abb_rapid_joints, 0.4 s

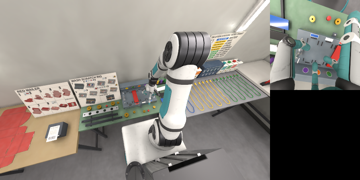R joints 13 20 130 1 29 -64, 442 -88 136, 0 0 -100, 64 77 0, 53, tips 0 -34 136, 111 -36 131, 20 28 136, -20 28 135, -112 -36 130. Torso joints 756. Base. Head -14 54. Camera 12 168 872, 56 -14 -81, -25 -97 0
MoveAbsJ [13.3,20.2,130.3,0.6,29.5,-64.2], vmax, fine, tool0;
g_MoveTo 53.0;
Set_thumb [0.0,-34.4,135.8];
Set_index [111.2,-35.8,130.8];
Set_middle [20.2,27.8,135.8];
Set_ring [-20.5,28.2,135.1];
Set_little [-111.6,-36.1,130.4];
Set_torso [755.7];
Set_base [0.0,0.0,0.0];
Set_head [-14.3,54.4];

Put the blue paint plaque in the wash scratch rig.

MoveAbsJ [22.0,20.9,129.2,0.3,29.9,-56.2], vmax, fine, tool0;
Set_thumb [0.0,-35.2,135.8];
Set_index [112.8,-36.4,128.3];
Set_middle [20.1,28.4,135.4];
Set_ring [-20.6,28.2,135.0];
Set_little [-113.3,-36.6,129.5];
